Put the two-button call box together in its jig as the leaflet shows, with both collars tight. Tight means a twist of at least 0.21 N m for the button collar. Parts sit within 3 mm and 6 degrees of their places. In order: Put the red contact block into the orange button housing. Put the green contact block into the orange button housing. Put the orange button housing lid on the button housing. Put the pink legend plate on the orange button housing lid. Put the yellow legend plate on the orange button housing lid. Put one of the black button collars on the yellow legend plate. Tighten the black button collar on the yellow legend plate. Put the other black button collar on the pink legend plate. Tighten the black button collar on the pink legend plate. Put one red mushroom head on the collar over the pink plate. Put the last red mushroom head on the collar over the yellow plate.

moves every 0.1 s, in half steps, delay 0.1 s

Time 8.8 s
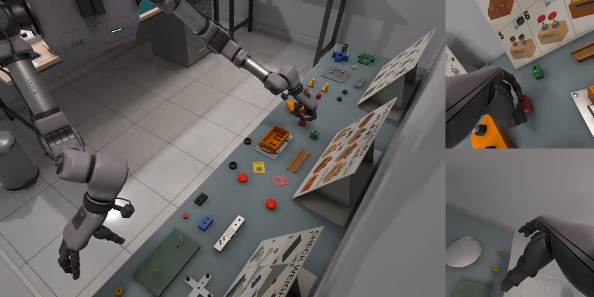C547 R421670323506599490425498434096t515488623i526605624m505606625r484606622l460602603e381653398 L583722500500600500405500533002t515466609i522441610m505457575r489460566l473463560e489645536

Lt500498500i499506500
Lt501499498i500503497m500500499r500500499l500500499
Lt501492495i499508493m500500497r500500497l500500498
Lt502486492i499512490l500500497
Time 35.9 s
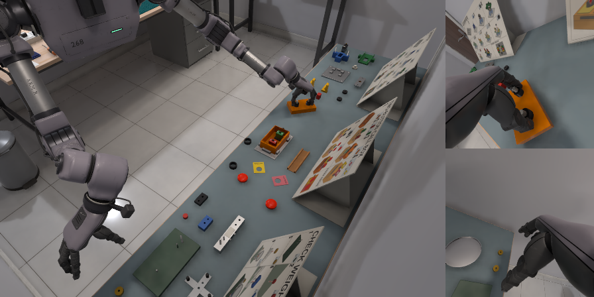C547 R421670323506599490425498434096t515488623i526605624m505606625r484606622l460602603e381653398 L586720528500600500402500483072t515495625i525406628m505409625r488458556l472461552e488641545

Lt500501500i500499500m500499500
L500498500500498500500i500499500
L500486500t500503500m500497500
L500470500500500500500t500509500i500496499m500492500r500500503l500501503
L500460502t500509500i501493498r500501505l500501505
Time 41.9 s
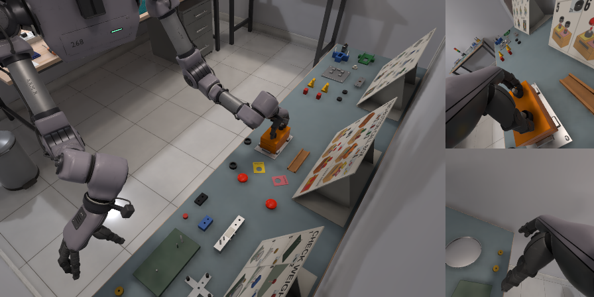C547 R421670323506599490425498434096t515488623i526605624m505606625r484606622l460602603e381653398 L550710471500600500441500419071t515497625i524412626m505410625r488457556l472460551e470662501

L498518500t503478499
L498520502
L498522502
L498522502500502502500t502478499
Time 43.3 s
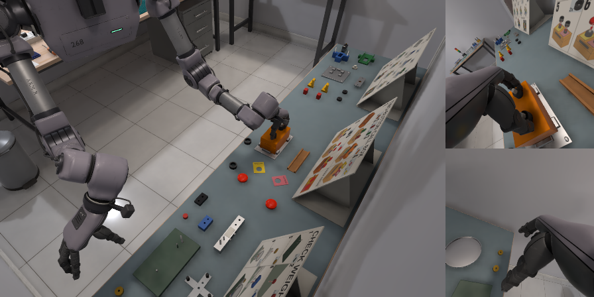C547 R421670323506599490425498434096t515488623i526605624m505606625r484606622l460602603e381653398 L550710471500600500441500419070t514498624i524414626m505411625r488457556l472460551e470662500

hold
L500498500
Lt501479500m500511499
Lt501484500i499508500m500508499
Lt500495500i500503500m500503500
Lt500501500i500499500m500499500
hold
Li500499500m500499500
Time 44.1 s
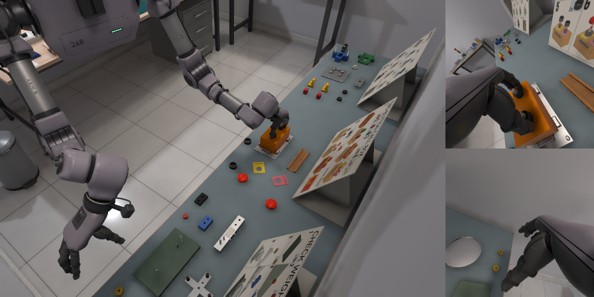C547 R421670323506599490425498434096t515488623i526605624m505606625r484606622l460602603e381653398 L549710471499600500441500420072t514498624i524413626m505410625r488457556l472460551e470662501

Lt500501500i500499500m500499500
L500496500t500502500i500497500m500497500
L500484500t500506500i501491500m500493500r500501503l500501502
L500468498t500506500i501490500m500493500r500502506l500501504
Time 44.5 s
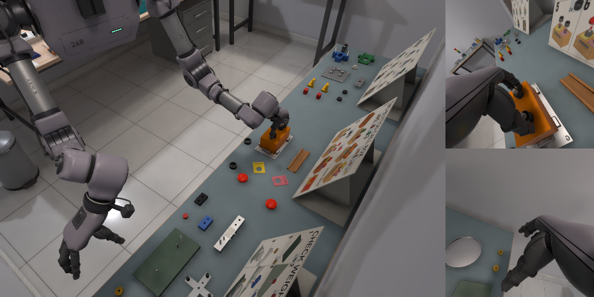C547 R421670323506599490425498434096t515488623i526605624m505606625r484606622l460602603e381653398 L550709471499600500441500420076t515501624i524411626m505408625r488457556l472460551e470662501

L501454494t500503500i501494500r500503507l500501504
L502452486r500501506l500501505
L503466456r500500504l500501504
L505490430r500500503l500501504
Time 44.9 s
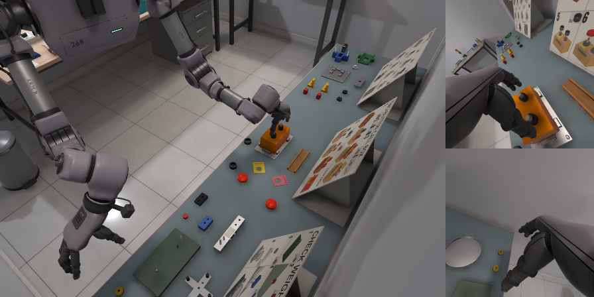C547 R421670323506599490425498434096t515488623i526605624m505606625r484606622l460602603e381653398 L550701470500600500440500420089t514506624i525402626m505401625r489460563l473461555e471661500

L505506432
L503510454
L501508480
L499504492
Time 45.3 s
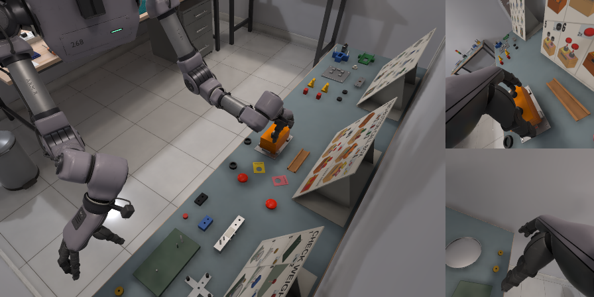C547 R421670323506599490425498434096t515488623i526605624m505606625r484606622l460602603e381653398 L551701457499600500441500420089t514505624i525402626m505401625r489460566l473462559e472659488

hold
hold
hold
Li500499500m500506500
Lt500503500i500497500m500528493
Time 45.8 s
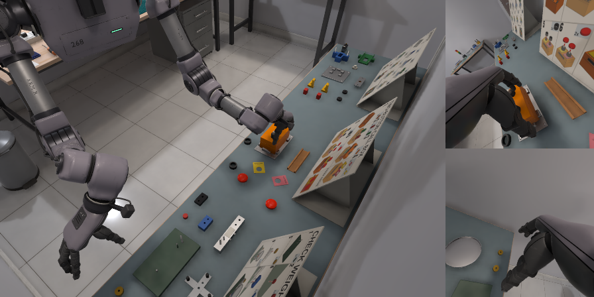C547 R421670323506599490425498434096t515488623i526605624m505606625r484606622l460602603e381653398 L550701456499600500440500420089t514505624i525402626m505401625r489460566l473462559e472659487

Lt501505499i501495499m500549472
Lt501506499i501495499m500545455
Lm500526459
Lm500508480
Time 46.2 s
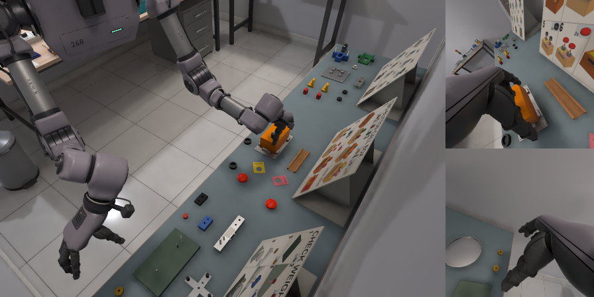C547 R421670323506599490425498434096t515488623i526605624m505606625r484606622l460602603e381653398 L551701456499600500440500420072t515510624i526397625m505449599r489460566l473462559e472659487

Lm500502493
Lm500500496
Lt500499501i500502501
L502496490498508498500t500495501i500505501
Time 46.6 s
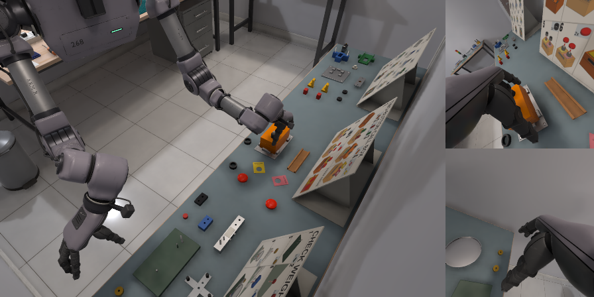C547 R421670323506599490425498434096t515488623i526605624m505606625r484606622l460602603e381653398 L551701456499600500440500420071t515512623i526395625m505457575r489460566l473462559e472659487

L501492478498518498500t500492501i499508501
L499496465497542495500t500490501i499509500
L498502459495562491500t500488501i499510500
L496510461496576487500i499510495
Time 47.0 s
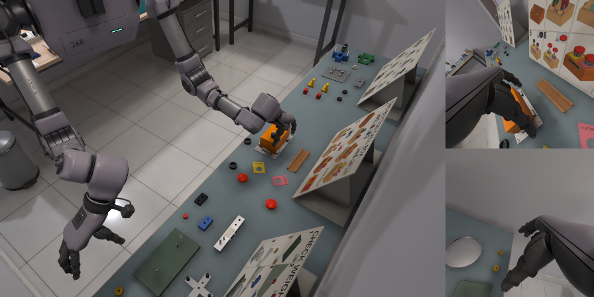C547 R422670323506599490425498434096t515488623i526605624m505606625r484606622l460602603e381653398 L551700451502600498425500434058t515504624i525405626m505456574r489460566l473462559e470660487

L498516461496582485500i499510491
L500520462497586483500t499499496i499510487
L500522464499586484500t500495492i500504493
L499526465501586482500t500492488i500504493
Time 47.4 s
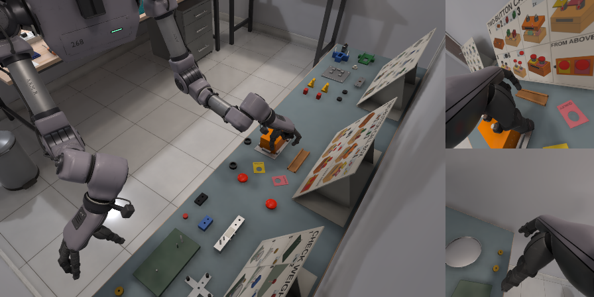C547 R421670323506599490425498434096t515488623i526605624m505606625r484606622l460602603e381653398 L551704443509599494401508486042t515495624i524420615m505456574r489460566l473462559e462664496

L499528465501584480500t500491486
L499528467501584480500t500495499i500505498m500500499
L499530469503582478500t500502501i500501499m500501500
L498532471506582477500t500499497m500500501
